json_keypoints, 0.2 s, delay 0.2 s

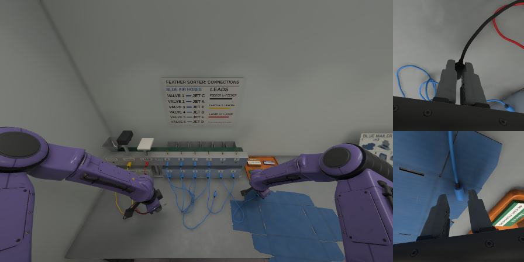R 510 -361 42, 17 -33 -93, 88 47 -1, 30. L 408 188 104, 6 -9 -99, 83 56 0, 13. Base. Head 0 38. Camera 136 0 786, 79 0 -62, 0 -100 0
{"right": {"points": [489.5, -321.0, 153.2, 487.7, -372.3, 42.0, 531.7, -349.0, 41.7]}, "left": {"points": [400.1, 199.2, 223.5, 421.4, 197.2, 104.3, 394.3, 178.8, 104.3]}, "base": [0.0, 0.0, 0.000], "head": [0.000, 0.665]}

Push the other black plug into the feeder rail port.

{"right": {"points": [489.2, -320.6, 153.6, 487.4, -372.0, 42.3, 531.4, -348.7, 42.0]}, "left": {"points": [418.7, 208.5, 260.3, 423.5, 215.9, 140.2, 409.8, 201.4, 140.4]}, "base": [-0.1, 0.0, 0.000], "head": [-0.001, 0.664]}
